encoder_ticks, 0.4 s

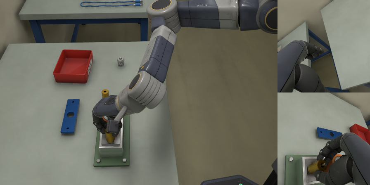R joints 24 75 -92 89 39 -97 104, 544 -130 119, 0 0 -100, 76 -65 0, 16, tips 15 28 124, 24 60 125, 6 58 125, -10 40 61, -21 39 55. L joints 69 61 -48 123 59 -107 25, 413 302 276, 0 0 -100, -100 0 0, 96, tips 15 12 123, 21 -106 124, 4 -106 125, -13 -107 122, -28 -104 102. Torso joints 612. Base. Camera 540 358 760, -12 -69 -71, -98 18 -1
2326,2900,997,3057,2491,945,3231,16,15,28,124,24,60,125,6,58,125,-10,40,61,-21,39,55,2834,2741,1504,3447,2717,829,2337,96,15,12,123,21,-106,124,4,-106,125,-13,-107,122,-28,-104,102,612,0,0,2048

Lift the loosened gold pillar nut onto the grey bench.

2369,2910,974,3097,2487,1022,3147,2,16,46,118,22,51,122,5,49,121,-10,41,58,-21,40,53,2834,2741,1504,3447,2717,829,2338,96,15,12,123,21,-106,124,4,-106,125,-13,-107,122,-28,-104,102,613,0,0,2048
